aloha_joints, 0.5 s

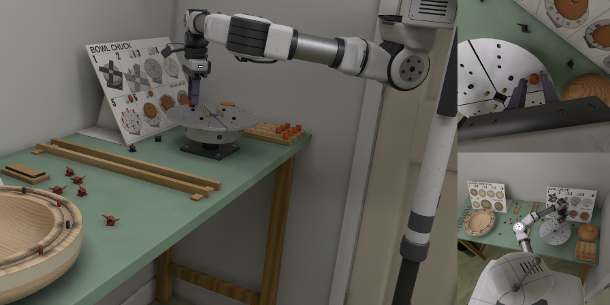R joints -39 97 92 87 -97 -89 88, 804 -46 129, -1 0 -100, 70 -72 0, 30. Torso joints 675. Base. Camera 92 1239 468, 39 -86 -32, -90 -44 8
[-0.685, 1.687, 1.598, 1.526, -1.696, -1.553, 1.534, 0.27, 0.675, 0.000, 0.000, 0.000]

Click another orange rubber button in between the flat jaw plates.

[-0.696, 1.708, 1.565, 1.581, -1.716, -1.579, 1.487, 0.27, 0.675, 0.000, 0.000, 0.000]
